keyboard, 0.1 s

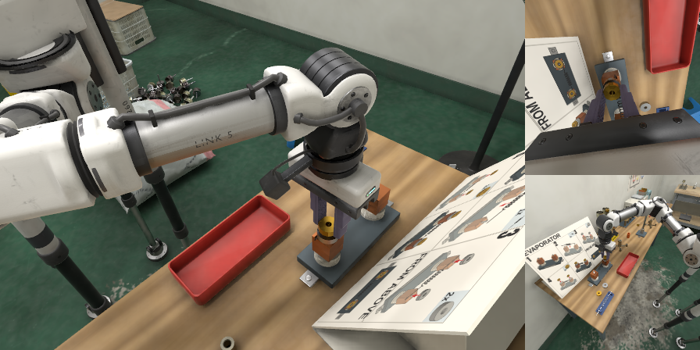R 56 423 324, 1 100 1, -69 0 72, 27. Camera 527, -7 70 71, 99 10 0

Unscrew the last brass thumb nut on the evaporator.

> q11 x9
